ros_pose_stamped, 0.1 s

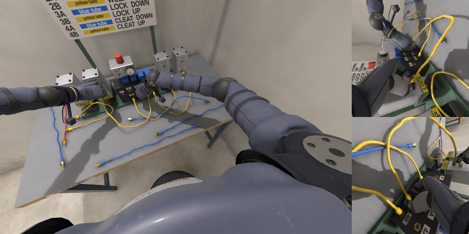R 652 -2 51, 61 -19 -77, -8 95 -30, 1, tips 17 35 124, 17 57 126, 7 45 62, -10 43 56, -22 41 51. L 629 219 142, 67 3 -74, -4 100 0, 1, tips 16 -35 123, 17 -56 125, 7 -45 63, -10 -43 56, -22 -42 51. Base. Camera 111 -21 602, 50 -16 -85, -30 -95 0
right_pose: {position: {x: 0.6520, y: -0.0019, z: 0.0507}, orientation: {x: -0.087, y: 0.936, z: -0.132, w: 0.314}}
right_gripper: {position: 0.0014}
right_thumb: {thumb_x: 0.0169, thumb_y: 0.0348, thumb_z: 0.1240}
right_index: {index_x: 0.0165, index_y: 0.0570, index_z: 0.1255}
right_middle: {middle_x: 0.0065, middle_y: 0.0453, middle_z: 0.0622}
right_ring: {ring_x: -0.0098, ring_y: 0.0432, ring_z: 0.0561}
right_little: {little_x: -0.0223, little_y: 0.0414, little_z: 0.0505}
left_pose: {position: {x: 0.6286, y: 0.2188, z: 0.1424}, orientation: {x: -0.019, y: 0.932, z: 0.008, w: 0.361}}
left_gripper: {position: 0.0009}
left_thumb: {thumb_x: 0.0162, thumb_y: -0.0346, thumb_z: 0.1234}
left_index: {index_x: 0.0165, index_y: -0.0561, index_z: 0.1253}
left_middle: {middle_x: 0.0067, middle_y: -0.0450, middle_z: 0.0626}
left_ring: {ring_x: -0.0098, ring_y: -0.0427, ring_z: 0.0559}
left_little: {little_x: -0.0219, little_y: -0.0415, little_z: 0.0511}
base: {forward: 0.0000, left: 0.0000, turn_left: 0.000}

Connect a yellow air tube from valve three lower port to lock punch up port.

right_pose: {position: {x: 0.6570, y: -0.0033, z: 0.0516}, orientation: {x: -0.084, y: 0.935, z: -0.134, w: 0.318}}
right_gripper: {position: 0.0003}
right_thumb: {thumb_x: 0.0169, thumb_y: 0.0508, thumb_z: 0.1190}
right_index: {index_x: 0.0185, index_y: 0.0400, index_z: 0.1195}
right_ring: {ring_x: -0.0099, ring_y: 0.0433, ring_z: 0.0560}
right_little: {little_x: -0.0219, little_y: 0.0415, little_z: 0.0509}
left_pose: {position: {x: 0.6310, y: 0.2194, z: 0.1413}, orientation: {x: -0.021, y: 0.932, z: 0.010, w: 0.362}}
left_gripper: {position: 0.0004}
left_thumb: {thumb_x: 0.0144, thumb_y: -0.0527, thumb_z: 0.1174}
left_index: {index_x: 0.0192, index_y: -0.0379, index_z: 0.1176}
left_middle: {middle_x: 0.0067, middle_y: -0.0450, middle_z: 0.0632}
left_ring: {ring_x: -0.0099, ring_y: -0.0425, ring_z: 0.0560}
left_little: {little_x: -0.0212, little_y: -0.0407, little_z: 0.0520}
